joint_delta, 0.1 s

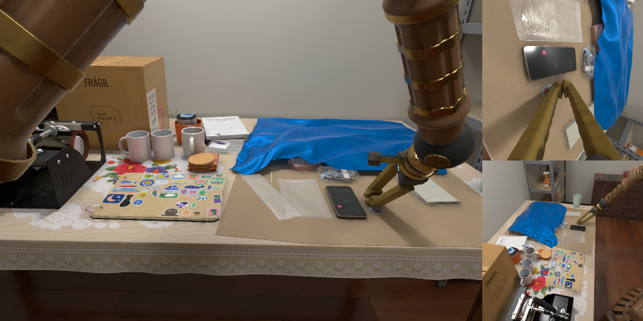R joints 11 41 101 73 35 -28, 1021 -14 25, 46 47 -75, 53 54 66, 0. Camera 244 -287 462, 64 65 -41, 72 -70 1

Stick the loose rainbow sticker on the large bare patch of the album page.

R502501504501499495500
